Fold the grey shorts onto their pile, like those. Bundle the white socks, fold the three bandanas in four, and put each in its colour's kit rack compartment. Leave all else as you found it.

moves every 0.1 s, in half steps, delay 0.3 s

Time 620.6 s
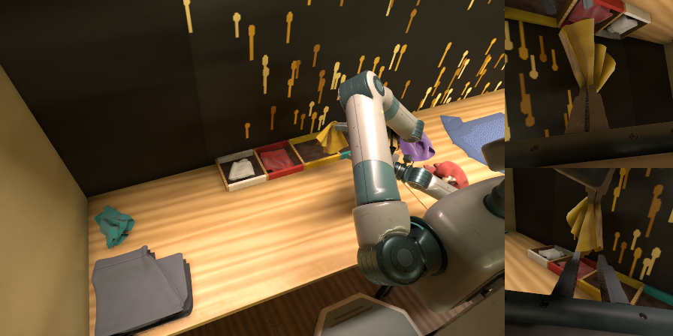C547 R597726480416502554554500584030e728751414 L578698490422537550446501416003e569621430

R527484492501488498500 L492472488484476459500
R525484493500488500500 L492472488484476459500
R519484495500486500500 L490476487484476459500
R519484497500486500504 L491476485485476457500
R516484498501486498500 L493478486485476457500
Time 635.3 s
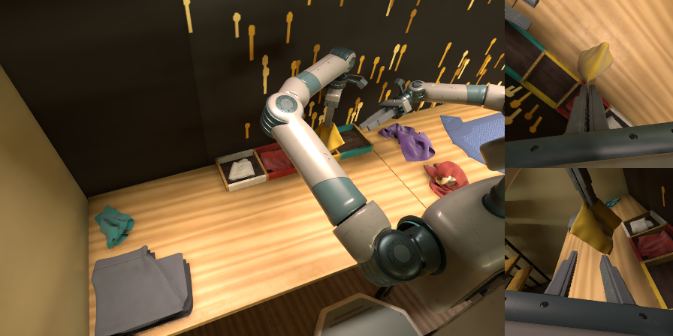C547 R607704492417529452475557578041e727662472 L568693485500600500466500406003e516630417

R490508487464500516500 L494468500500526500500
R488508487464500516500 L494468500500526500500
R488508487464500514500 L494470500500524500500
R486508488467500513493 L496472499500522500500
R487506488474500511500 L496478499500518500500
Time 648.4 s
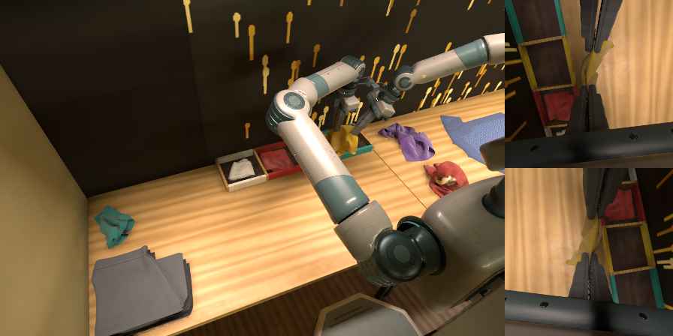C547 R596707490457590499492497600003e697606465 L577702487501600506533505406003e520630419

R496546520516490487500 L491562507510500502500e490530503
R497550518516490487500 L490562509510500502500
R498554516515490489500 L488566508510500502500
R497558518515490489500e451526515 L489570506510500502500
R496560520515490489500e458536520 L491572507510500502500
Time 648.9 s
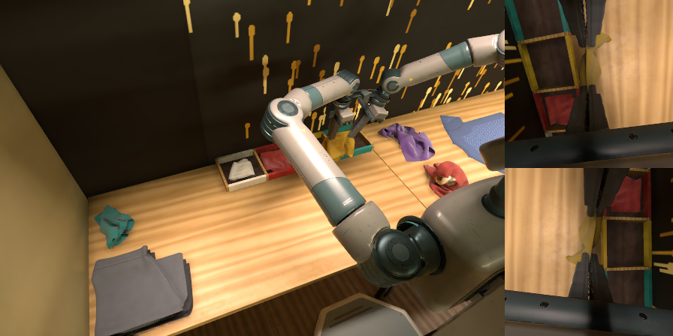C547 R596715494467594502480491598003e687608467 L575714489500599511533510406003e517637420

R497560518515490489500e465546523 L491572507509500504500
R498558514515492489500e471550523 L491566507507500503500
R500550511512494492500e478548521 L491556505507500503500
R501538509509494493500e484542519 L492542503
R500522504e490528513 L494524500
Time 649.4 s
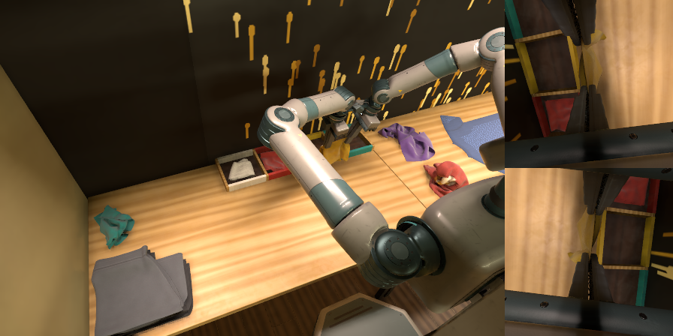C547 R595727498474596509472483595003e678612470 L573727491500598517532517407003e515643420

R501510503e494518509 L496512499
R504502500503500499500e500510504
hold
hold
hold
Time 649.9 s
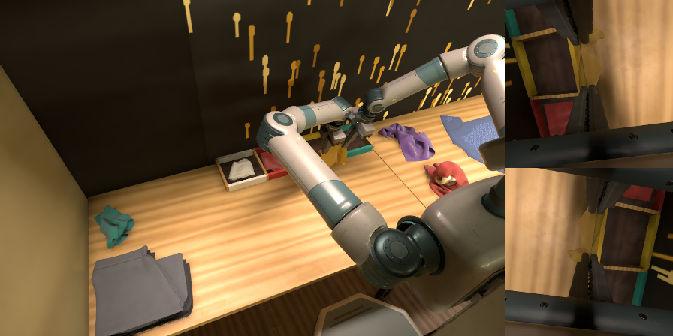C547 R594735500478597514468480592003e675618473 L573736492499598521532520407003e514647421

R503496499
hold
hold
R502500501501502498500 L496500499501500503500
R503506503503502497500e495516507 L497502503503500503500
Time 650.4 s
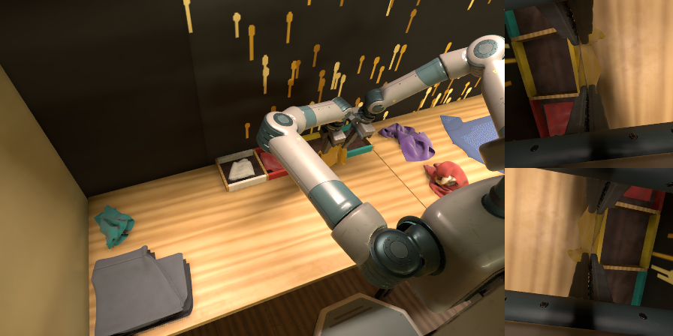C547 R594735500478597514468479592003e675618473 L573736492499598521532520407003e514648421

R501512507507502494500e488522508 L496506505505500504500
R500516511509504493500e481526510 L494510509505498504500
R497520514510504491500e473526508 L496512511506498502500
R495522513510504491500e468530509 L496512511506498502500
R496518511508504490500e473528508 L496508511506500502500
R497514507507502492500e482526508 L499506508506500502500
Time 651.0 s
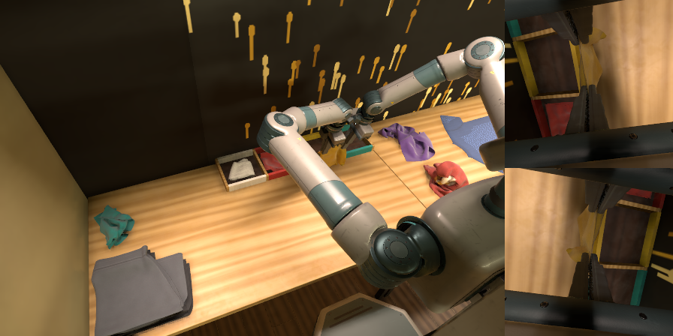C547 R594737501481597517468477592003e673621474 L572737494497597523532523408003e515648421

Re489520506 L500502504
hold
hold
R499498497
hold
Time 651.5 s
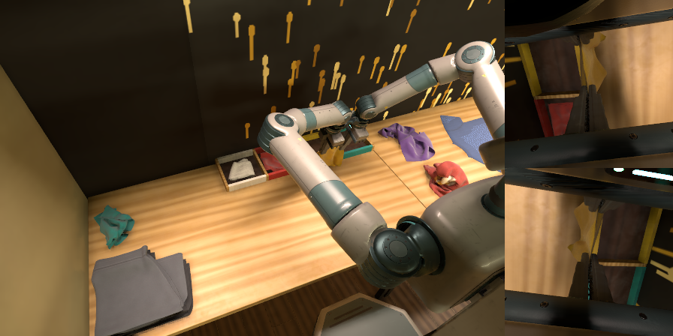C547 R593741504487597522469475592003e669624474 L572739496496597526532526409003e515649421

hold
hold
hold
R503498499 L503498499
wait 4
R500502500e501518507 L500502500
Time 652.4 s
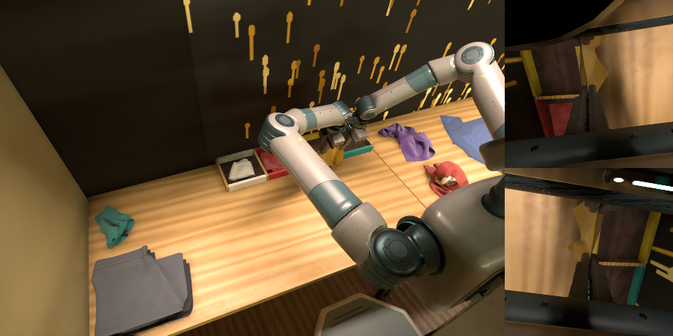C547 R593741504487597522469474591003e669624475 L572739496496596526532526409003e516649422

R498508506502500501500e506530511 L499508504502500501500
R496516509501500503500e509540515 L496516509
R496522516503500503500e511544515 L496522516504500501500
R494524521e512554518 L494526521
R492524525503500503500e516562519 L491528527504500501500
R491524529503500503500e518570520 L488526530
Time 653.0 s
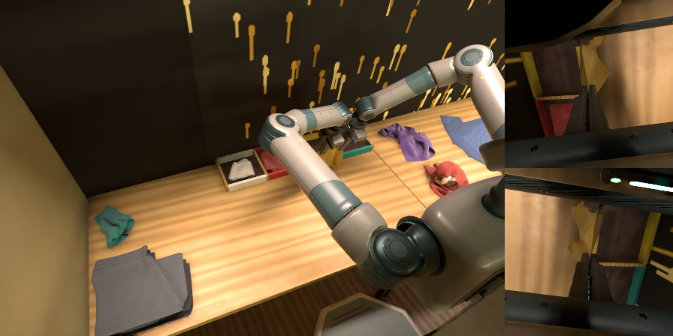C547 R593743505486596523469474591003e670627476 L572741497496596527532526409003e516650422

R489524532e514574519 L487524532504500501500
R488522534e515576517 L487522533
R487520538504500501500e507572514 L486520535
R487518538e498562510 L485518537
R485518537 L487518538504500501500
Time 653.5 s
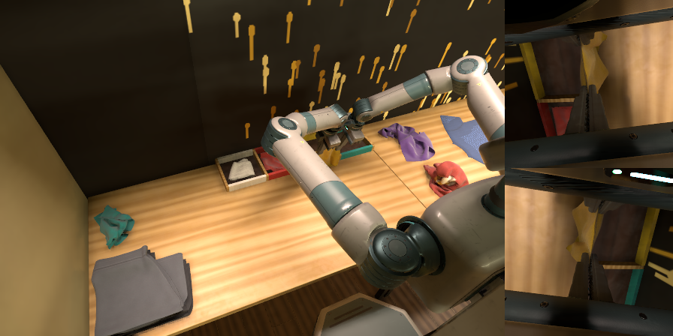C547 R591748511484596524469472591003e674638479 L570746503495596528531528409003e518655424

R485520537 L486520535
R486522535504500501500 L486520535
R487522533 L485522533
R489524532 L487524532
R490526530 L488526530504500501500
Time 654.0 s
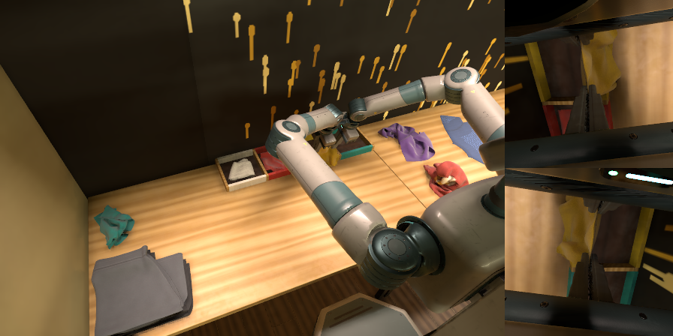C547 R588752518484596525469471591003e674649481 L567751510495596529531529410003e521659426

R489528532 L487526532
R489528532504500501500 L487526532
R488526534 L489526532
R488524534 L491524533504500501500
R487524532 L488524534
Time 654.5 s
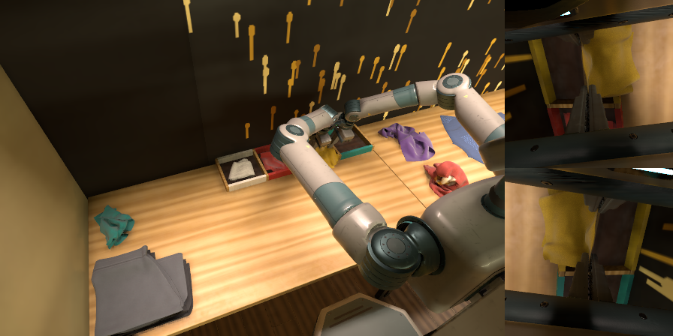C547 R586758526483595526469470590003e669656481 L564757518494595530531530410003e526666428

R487522532504500501500 L487524533e535530510
R487524532 L486522535504500501500e542530515
R488522534 L484522535
R488522534504500501500 L487522533504500501500
R488520536 L487520533
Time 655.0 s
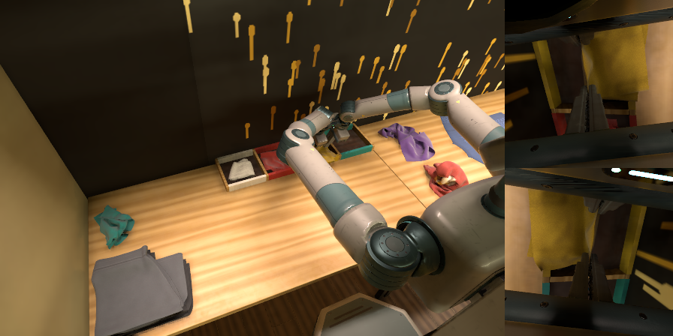C547 R584763532483595527470469590003e666661481 L562761524494595531531532410003e530670429

R487518538504500500500 L486518535504500500500
R486518535504500500500 L487518533
R487516532 L486516529504500501500
R490512526 L489512522504500501500
R493508519 L491508516
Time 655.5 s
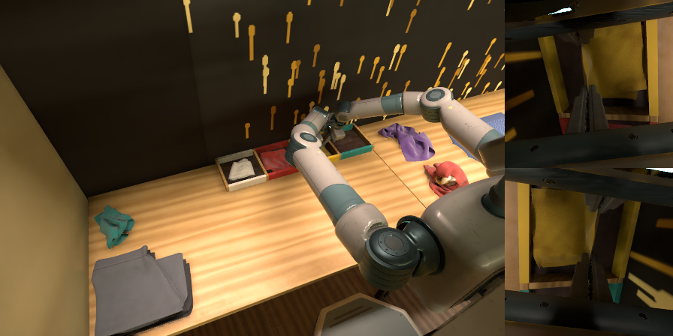C547 R581768540482594529470467590003e661667480 L560766532494594533531533411003e537676432

hold
R500500504502500501500
L499498497
hold
R501498496 L500498496
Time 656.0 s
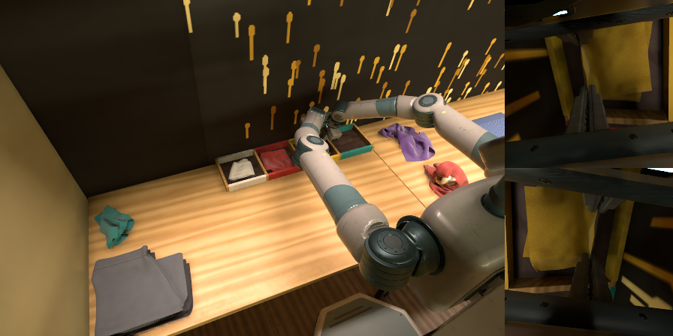C547 R579770544482594530470466589003e656672478 L558768536494594534530534411003e544680433

hold
R501496498500500500516 L499498497500500500516
R499494502 L497496501
R498492506 L497494503
R496492505 L499492504
R496492505 L499492504
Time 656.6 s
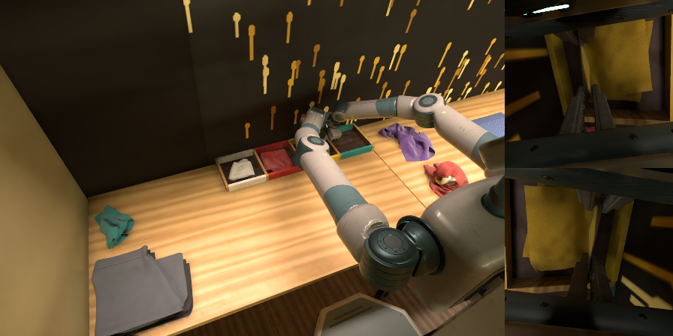C547 R579770545482594530470466589018e656673478 L558769537493594534530534411019e545681433

hold
R498492499504500501500 L499492497504498501500
R497486497506500500500 L497486497506500502500
R497478497512500503500 L494476498511500504500
R494468498516500504500 L494466498515500506500
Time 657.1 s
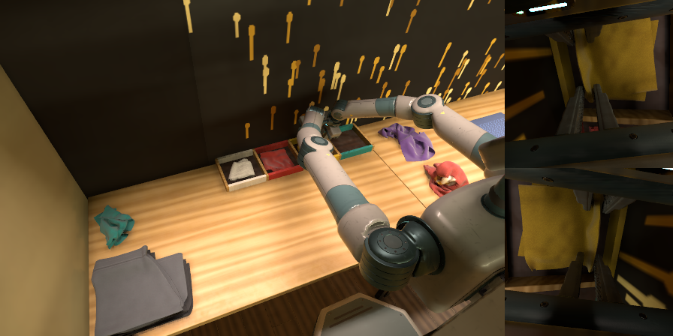C547 R579769546482594530470466589019e655673478 L557768538494594534530534411019e548682433

R496460499517500507500 L497458497516500504500
R497448501515500506500 L498452499516500504500e461462491
R499446502511500504500 L498448499512500503500e474462496
R500446500507498503500e507464503 L498448499
R503452497503498503500 L498450495
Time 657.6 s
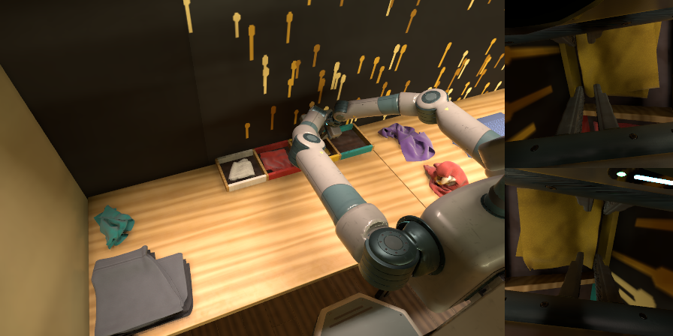C547 R578765547480590538471458586019e657668479 L557763539491591541530542414019e540677432

R507452494500498504500 L497452490
R511454489497498503500 L498454484
R516452487496498505500 L497454480499500497500
R522454483494498504500 L496454473497500497500
R528456483494498504500 L492458467
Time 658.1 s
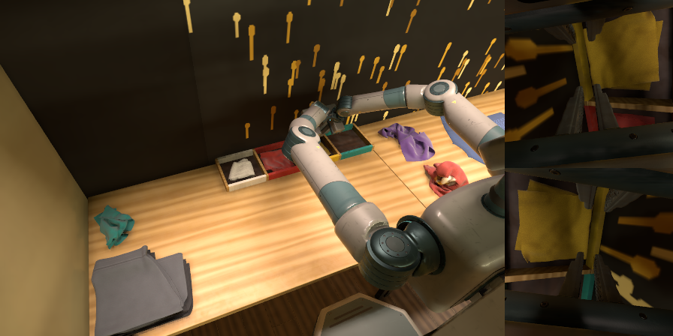C547 R578755547477588541471454584019e661660480 L556754539490589545529546416019e535669431

R530458478495496502500 L492460462496502499500
R536460476495496502500 L489462457496502499500
R537462472495496502500 L491464453
R543462468494498504500 L490464449496500499500
R545468464494498504500 L491470447497500497500e460470477
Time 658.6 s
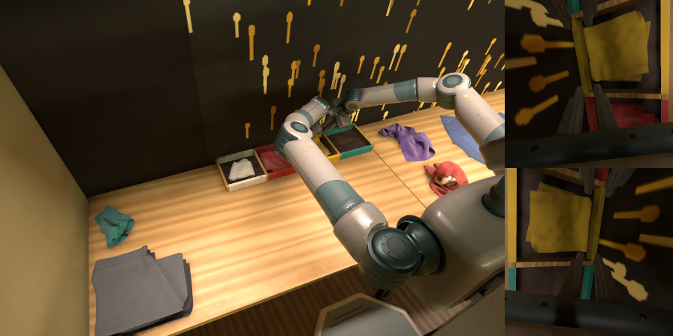C547 R583747544474589538471456585019e670654481 L555746534491589544529544415019e528663429

R546470465 L489472448495500496500
R541476467495498502500e546480497 L489478452
R535480473 L491482458
R525486480 L493488469
R514492486497498501500
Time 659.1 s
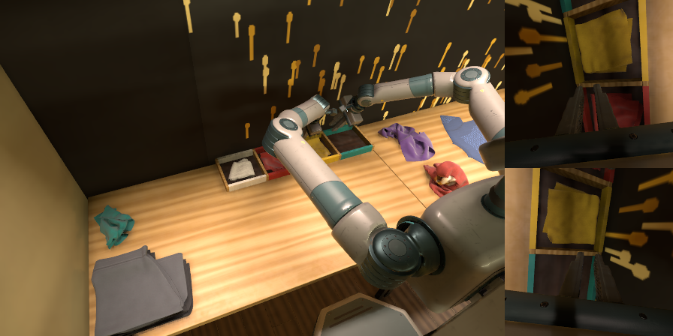C547 R591741538471589534471458586019e682649481 L553740524492590542530542414019e519656424

L497496490
L500496496
R501498496500500500500
hold
hold
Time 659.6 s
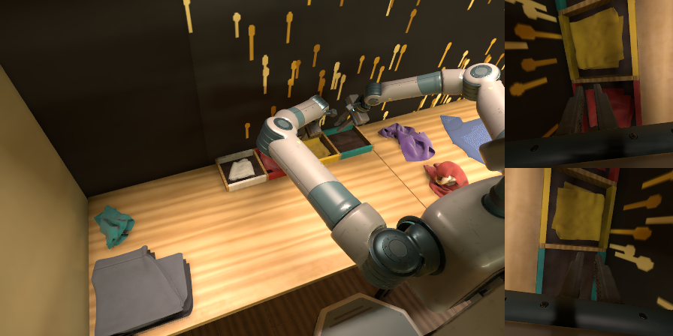C547 R595738535470590532470459586019e688645481 L552738520493591541530541414019e514653421

R499498497
R499498497
B500505500
B500514500
B500526500
B501536500
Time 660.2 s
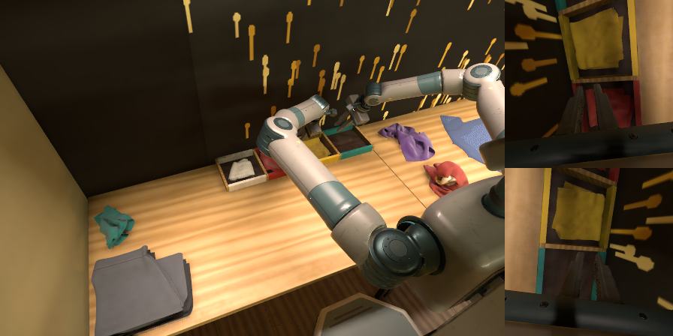C547 R595739535470590532470459586019e688645481 L552738520493591541530541414019e514653421

B501545500
B501553500
B501561500
B501566500
B501570500
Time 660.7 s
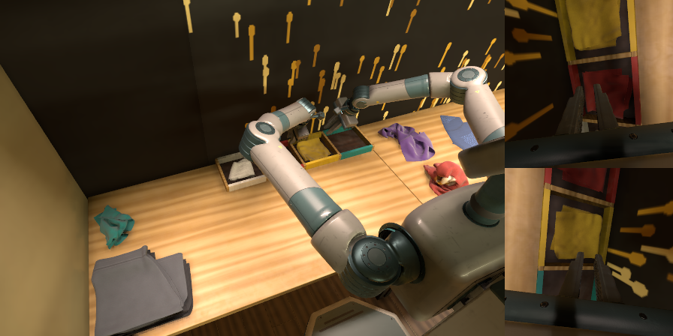C547 R580738529470590532470459586019e675645476 L536738514493591541530541414019e501653416

B501572500
B501573500
B501571500
B501569500
B501565500
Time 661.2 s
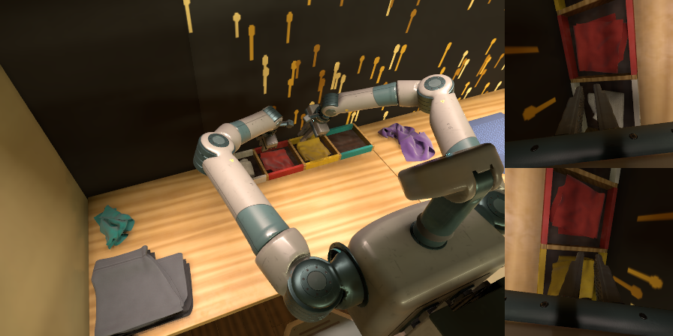C547 R547738517470590532470459586019e643645464 L504738502493591541530541414019e470653404

B501559500
B501551500
B501543500
B500533500
B500523500
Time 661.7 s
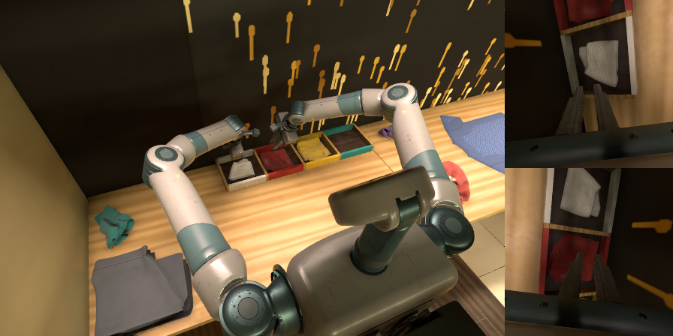C547 R516738505471590533470459586019e612645452 L473738490493591541530541414019e438653392

B500512500
hold
hold
hold
hold
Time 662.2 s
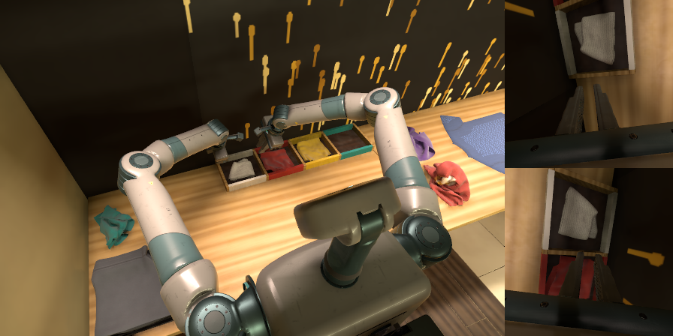C547 R504738500471590533470459586019e597645446 L461738485493591541530541414019e424653387

hold
hold
hold
hold
L497498497
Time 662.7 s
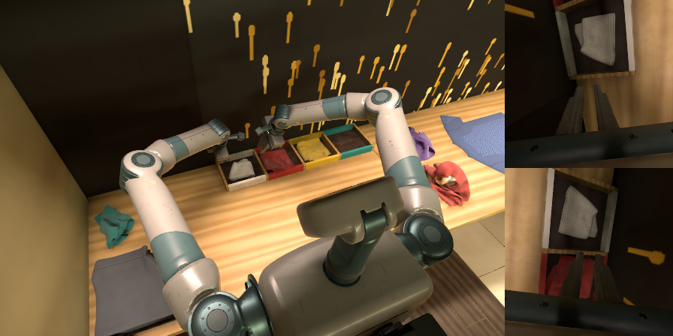C547 R505738501470590532470459586019e597645446 L461738485493591541530541414019e424653387

L485496490499500502500
L467494480497498503500
L442490468495496507500
L419490459494496509500
L400490449491494512500e457484468
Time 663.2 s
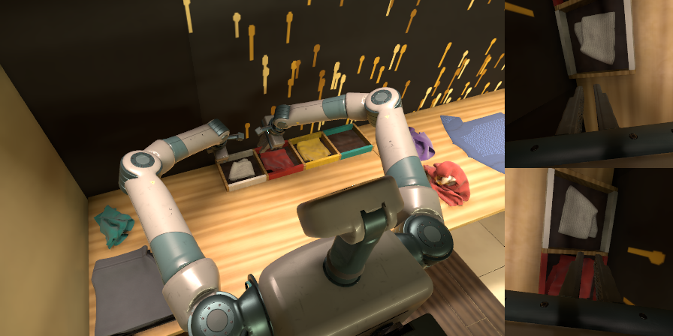C547 R505739501470590532470459586019e597645446 L460738485493591541530541414019e423653387

L390492441490494513500e454484464
L383492436488494514500e454480460
L380492433488494514500e451486456
L380494433488494514500e454486458
L381496431488492514505e455490456
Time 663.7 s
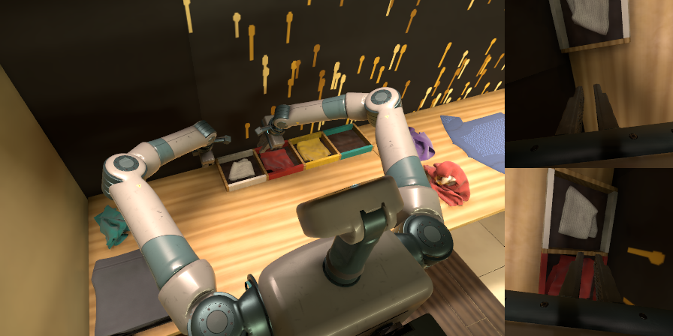C547 R505738501470590532470459586019e597645446 L444737477485592536530539413019e416649381

L382498429488492514500e457492457
L383502427488492514500e458494455
L384504423486494514500e460496456
L384506423486494514500e461500457
L385508422484496513500e463502457
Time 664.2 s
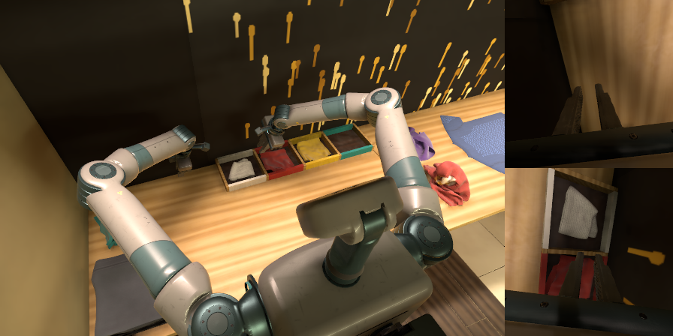C547 R505738501470590532470459586019e597646446 L420736464475593528530535411024e405646371

L386512420484496513500e465504458
L389518417482496512500e467508459
L392522416484494513500e469510459
L399524419485494511500e472512463
L407524426487496510500e474518468
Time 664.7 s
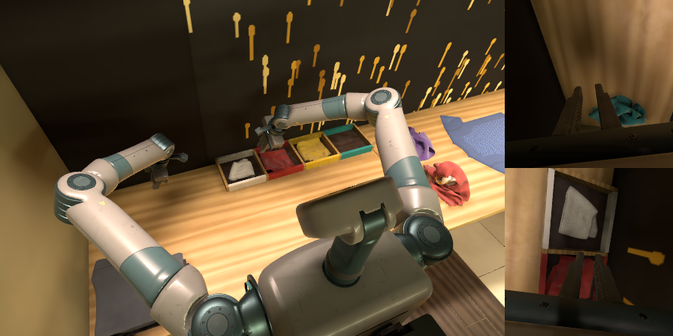C547 R505738501470590532470459586019e597645446 L397738449466592518530529409024e397645361

L424520437488496508500e477526471
L441516448491498507500e479534477
L464508466e485530483
L483502483
hold
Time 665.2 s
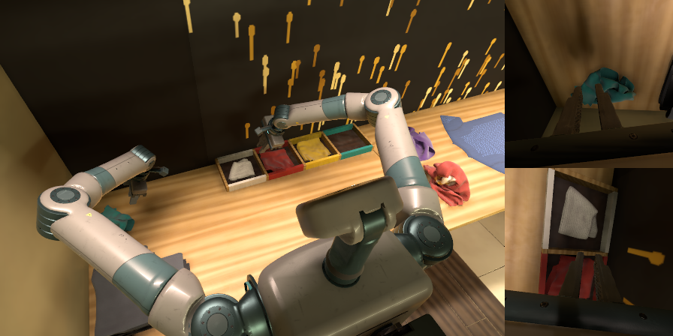C547 R504738501470590533470459586019e597645446 L378743435460591508531522408024e390647352

hold
hold
hold
hold
L504500495497498503500
L506506490493498508500
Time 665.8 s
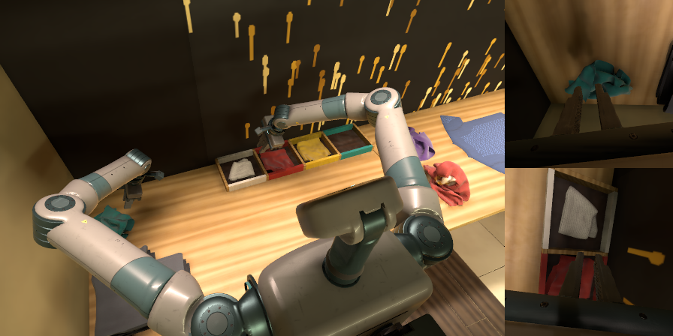C547 R504738501470590533470459586019e597645446 L375744432458591506531521407024e388650349

L511514483488498513500
L513520477484498517500
L516528472480496522500
L515536469479496526500e534532555
L516540465476496527500e533548552
L516544461476496527500
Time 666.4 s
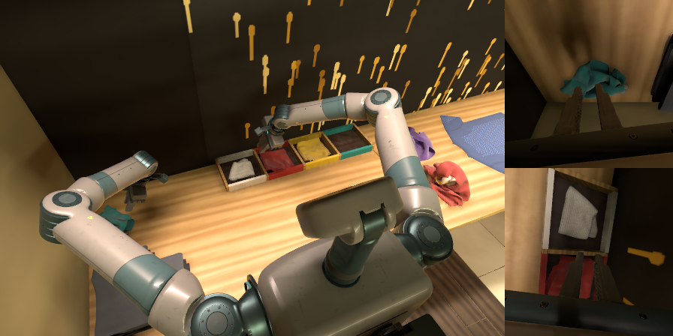C547 R504738501470590533470459586019e597645446 L376747429452588500531517407024e390650352

L515546458476496527500
Re496506500 L512550455476496527500e537564547
L505552455477496525500e532574539
L498548456480496524496e529570531
L492542460484496519500e524556525
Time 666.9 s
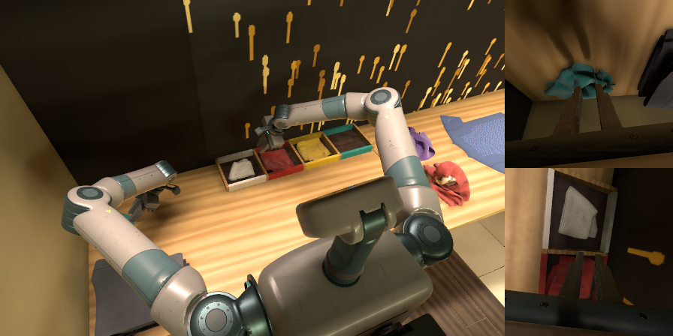C547 R504738501470590533470459586019e597645446 L379755423438577486532508405024e395658362

L492532467487498516500e520544519
L494520476
hold
hold
hold
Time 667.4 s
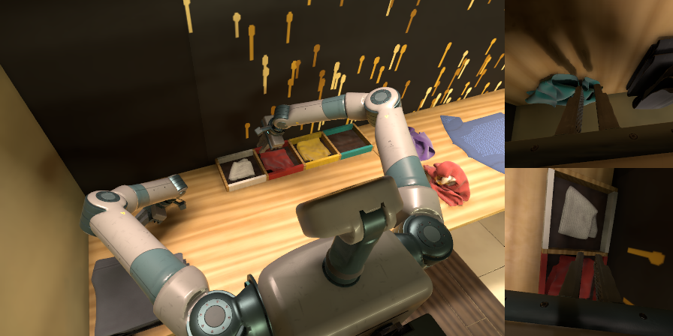C547 R505739501470590533470459586019e597645446 L378764415428565476533501406020e400669367

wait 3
L499504497
L497510497
L493518497498500499500
L486522497
L481526494
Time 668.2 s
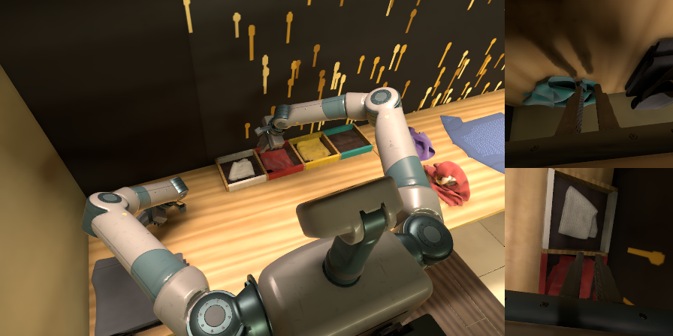C547 R505738501470590533470459586019e597645446 L378766414427564475533500406020e400671367

L477526493
L473520491
L473514491e494524489
L475508492e494522489
L480504492e491522486
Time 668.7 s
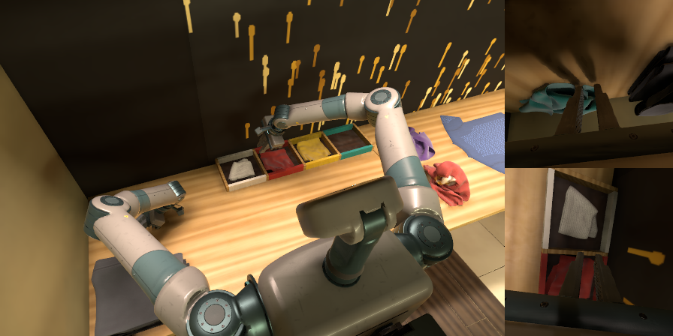C547 R505739501470590532470459586019e597645446 L374770413428564474533499406020e401674367

L487500495
hold
hold
hold
hold
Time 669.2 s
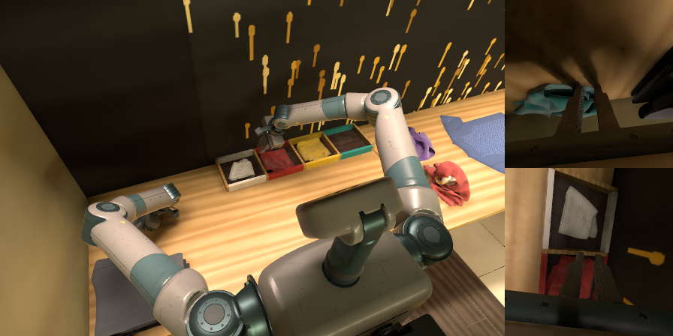C547 R505739501470590533470459586019e597646446 L370772412428564474533499406020e399677364

L498498499500500500495
L498498499500500500490
L496496500
L496496500500500500495
L495496502500500500495
L495496502
hold
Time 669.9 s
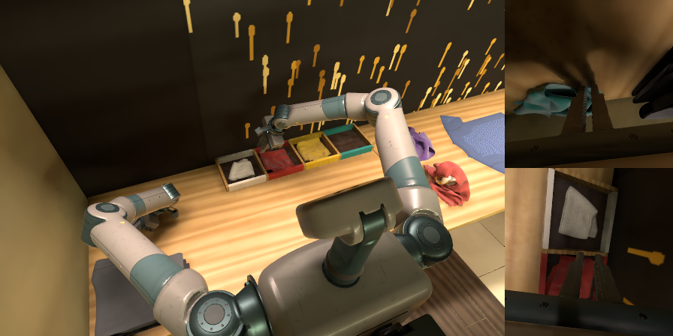C547 R505738501470590533470459586019e597646446 L369772412428564474533499406009e398677364

hold
hold
hold
hold
hold
hold
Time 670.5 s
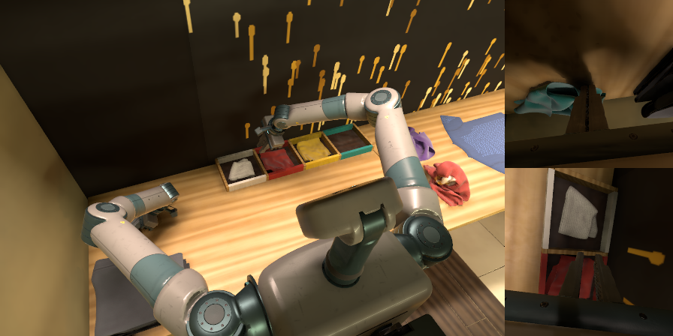C547 R505738501470590533470459586019e597646446 L368772413428564474533499406002e398677364

hold
R499500493
R496502488497498501500
R491504479494496504500
R486508471491492505500
R481510462489490506500
R476512454486488509500e497518503
R470512445485486511500e497518503
R465512436481484514500e499524504
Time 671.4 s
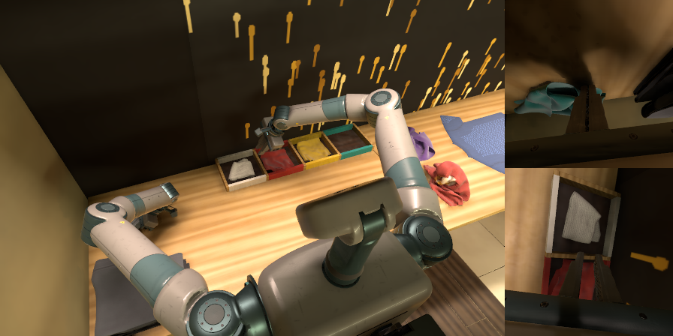C547 R503740498468590529469461587019e597647446 L368772413428564474533499406002e398677364

R460512428481482516500e499528504
R456508422479480520500e500534504
R449504417478480523500e503536503
R447498412477478525500e507544503
R443492410475478529500e503544503
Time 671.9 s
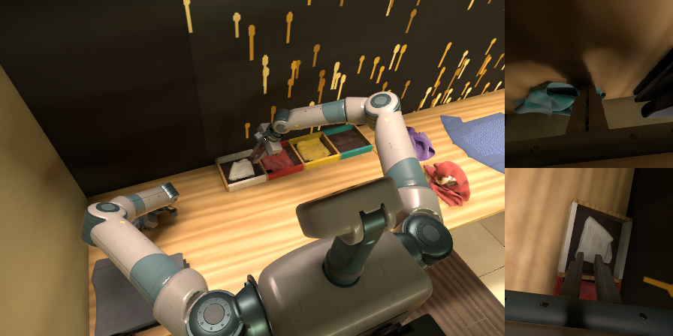C547 R496742487459590515463468587019e598649447 L368772413428564474533499406002e399677364

R441482410477478532500e506544502
R440474409477480536500e508548501 Le506504507
R438464413477482540500e512552503
R439458415477484542500e511552500
R441448422478486545500e516556498
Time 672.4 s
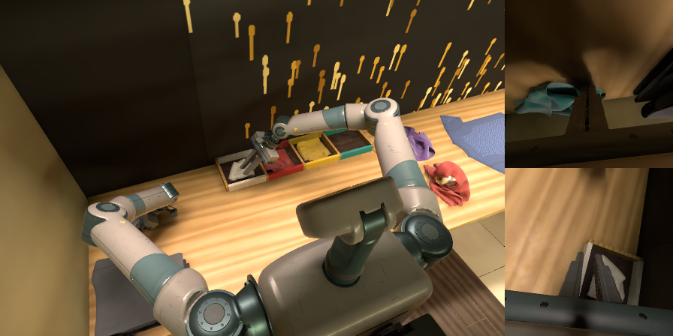C547 R485742470443582494455474586019e599655447 L368772413428564474533499406002e399677364

R443442432480490546500e512558498
R446436442481494546500e517560496
R450430454482498549500e515560495
R456428465485504548500e517560494
R461426478487508549500e518562492
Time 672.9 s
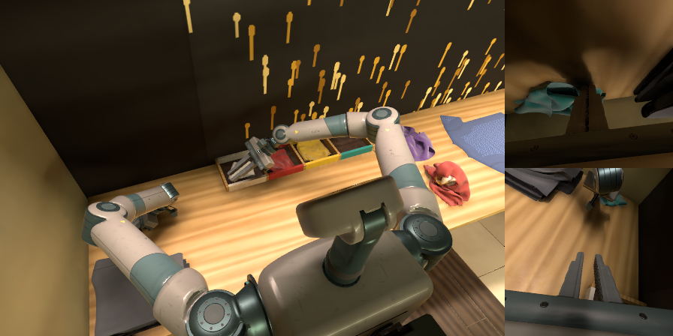C547 R473733455424560477454474585019e602663447 L368772413428564474533499406002e399677364

R469428492488512545500e516562491
R475432503489516543500e517564490
R483438515489520539500e520562489
R488448523488524534500e520562487
R496456531490526530500e523558486
